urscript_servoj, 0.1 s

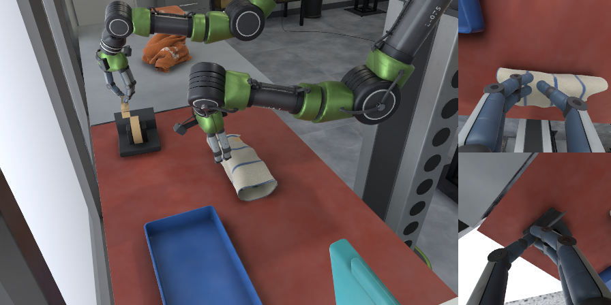R joints 8 35 67 -17 -76 -148, 692 -332 126, -12 9 -99, -75 64 15, 0, tips 0 -6 146, 12 2 147, -12 4 148. L joints -13 18 88 42 -101 116, 520 38 99, -18 0 -98, -1 -100 1, 5, tips 0 12 145, 12 -10 147, -12 -11 147. Torso joints 649. Base. Camera 752 764 635, -27 -77 -57, -93 36 -4
servoj([0.1453, 0.6117, 1.1680, -0.2959, -1.3193, -2.5756]) # right
rq_move(255) # right
set_thumb([0.000, -0.006, 0.146]) # right
set_index([0.012, 0.002, 0.147]) # right
set_middle([-0.012, 0.004, 0.148]) # right
servoj([-0.2266, 0.3082, 1.5319, 0.7395, -1.7624, 2.0272]) # left
rq_move(244) # left
set_thumb([0.000, 0.012, 0.145]) # left
set_index([0.012, -0.010, 0.147]) # left
set_middle([-0.012, -0.011, 0.147]) # left
set_torso([0.649])
set_base([0.000, 0.000, 0.0000])

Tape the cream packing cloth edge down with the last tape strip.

servoj([0.0469, 0.5132, 1.3003, -0.4999, -1.2460, -2.5900]) # right
set_thumb([0.000, 0.002, 0.143]) # right
set_index([0.012, -0.004, 0.145]) # right
set_middle([-0.012, -0.003, 0.144]) # right
rq_move(243) # left
set_thumb([0.000, 0.012, 0.146]) # left
set_index([0.012, -0.011, 0.147]) # left
set_base([0.000, 0.000, -0.0001])
